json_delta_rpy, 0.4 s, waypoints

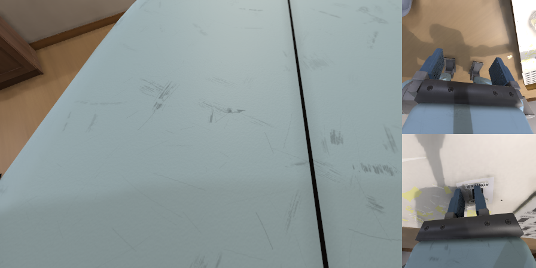R 322 -711 114, 2 4 -100, -46 -89 -5, 23. L 439 23 461, 0 0 -100, 0 -100 0, 94. Camera 78 -61 1054, 8 -45 -89, -99 -17 0

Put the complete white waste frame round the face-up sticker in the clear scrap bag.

{"right": {"position": {"x": -0.1, "y": 2.4, "z": -3.7}, "rotation": {"roll": -1.7, "pitch": 1.2, "yaw": -0.1}}, "left": {"position": {"x": 0.1, "y": -0.1, "z": -0.1}}}
